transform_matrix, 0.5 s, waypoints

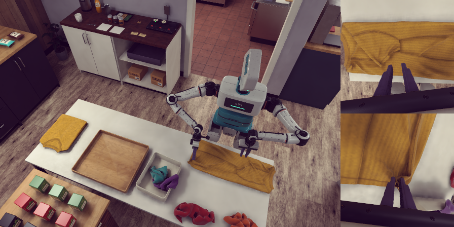R 456 -214 36, 47 7 -88, 87 15 47, 13. L 374 140 172, 0 0 -100, 17 -99 0, 25. Base. Camera 1392 -44 1721, -59 -23 -77, -36 93 -1
right matrix: -0.166 0.869 0.467 0.456 0.986 0.148 0.074 -0.214 -0.005 0.473 -0.881 0.036; gripper: 0.013
left matrix: 0.986 0.167 0.003 0.374 0.167 -0.986 0.003 0.140 0.003 -0.003 -1.000 0.172; gripper: 0.025
base: 0.000 0.000 0.000

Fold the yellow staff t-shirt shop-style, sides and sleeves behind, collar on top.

right matrix: -0.140 0.866 0.479 0.447 0.990 0.123 0.065 -0.217 -0.003 0.484 -0.875 0.045; gripper: 0.006
